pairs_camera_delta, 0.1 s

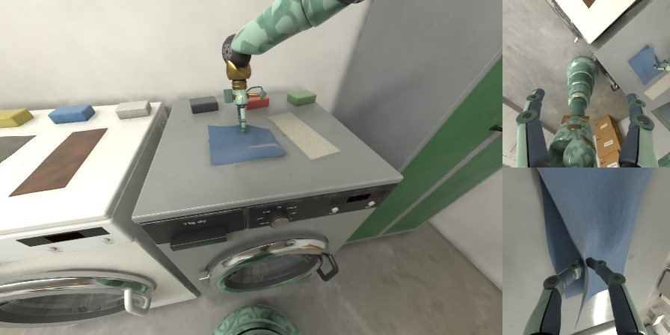R -23 -110 463, 5 88 48, 23 46 -86, 0, tips 0 -5 98, 0 4 99. L -248 -179 10, 0 73 68, 57 -56 60, 83, tips 0 50 96, 0 -49 97. Head -55 43. Camera 284, 0 -73 -68

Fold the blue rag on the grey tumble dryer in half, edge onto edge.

R: position x=-1 y=+9 z=+11 rotation rx=-0.1 ry=+0.8 rz=+0.7 thumb thumb_x=+0 thumb_y=+19 thumb_z=-11 index index_x=+0 index_y=-26 index_z=-17 | L: position x=+0 y=+0 z=+0 rotation rx=+0.1 ry=+0.0 rz=+0.0
